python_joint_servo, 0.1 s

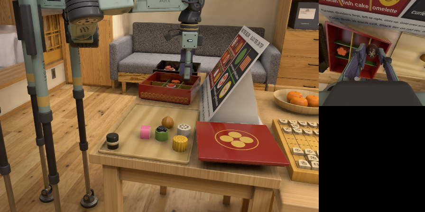R joints 69 109 -80 116 111 -90 36, 643 -57 866, 0 0 -100, 21 -98 0, 33. Torso joints 558. Base. Camera 751 -1067 1133, -18 91 -37, 98 21 2
arm.servo_j([1.205, 1.898, -1.400, 2.020, 1.939, -1.577, 0.635])
arm.gripper.move(0.033)
torso.move(0.558)
base.move(0.000, 0.000, 0.000)

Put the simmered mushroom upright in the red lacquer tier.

arm.servo_j([1.147, 1.892, -1.395, 2.026, 1.936, -1.583, 0.857])
arm.gripper.move(0.030)
torso.move(0.556)
